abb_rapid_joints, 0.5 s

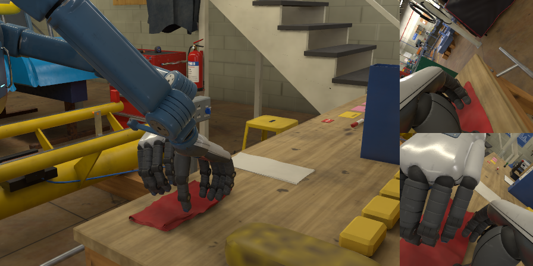R joints -56 141 8 86 19 29 83, 774 -434 903, -1 2 -100, 65 76 1, 60, tips 21 26 177, 30 107 178, 6 107 178, -18 108 173, -39 111 155. L joints 76 -6 -86 58 111 -59 -83, 700 -350 909, 20 -25 -95, 64 76 -7, 60, tips 21 -26 177, 30 -107 178, 6 -107 178, -18 -108 173, -39 -111 155. Torso joints 380. Camera 681 -1381 1345, 10 96 -28, 99 -11 -1
T_ROB_R: MoveAbsJ [-55.8,140.6,8.0,85.8,19.3,29.0,82.6], vmax, fine, tool0;
T_ROB_R: g_MoveTo 60.0;
T_ROB_R: Set_thumb [21.3,25.9,176.7];
T_ROB_R: Set_index [30.0,107.1,177.9];
T_ROB_R: Set_middle [5.7,107.4,177.7];
T_ROB_R: Set_ring [-17.6,108.2,172.9];
T_ROB_R: Set_little [-39.1,110.5,154.8];
T_ROB_L: MoveAbsJ [76.4,-6.0,-85.6,58.2,110.8,-58.5,-82.8], vmax, fine, tool0;
T_ROB_L: g_MoveTo 59.6;
T_ROB_L: Set_thumb [20.8,-26.2,176.7];
T_ROB_L: Set_index [29.8,-107.0,178.4];
T_ROB_L: Set_middle [5.9,-107.3,178.0];
T_ROB_L: Set_ring [-17.9,-107.7,172.9];
T_ROB_L: Set_little [-39.2,-110.7,155.0];
Set_torso [379.9];

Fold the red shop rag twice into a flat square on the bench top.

T_ROB_R: MoveAbsJ [-56.4,140.6,8.9,85.7,19.6,28.3,82.3], vmax, fine, tool0;
T_ROB_R: g_MoveTo 60.3;
T_ROB_R: Set_thumb [21.5,25.6,176.7];
T_ROB_R: Set_middle [5.8,107.5,177.7];
T_ROB_R: Set_ring [-17.6,108.4,172.9];
T_ROB_R: Set_little [-39.0,110.7,154.8];
T_ROB_L: MoveAbsJ [75.9,-6.9,-85.2,57.2,110.9,-59.2,-84.4], vmax, fine, tool0;
T_ROB_L: g_MoveTo 59.8;
T_ROB_L: Set_thumb [20.9,-25.9,176.7];
T_ROB_L: Set_ring [-17.8,-107.8,172.9];
T_ROB_L: Set_little [-39.1,-110.9,155.0];
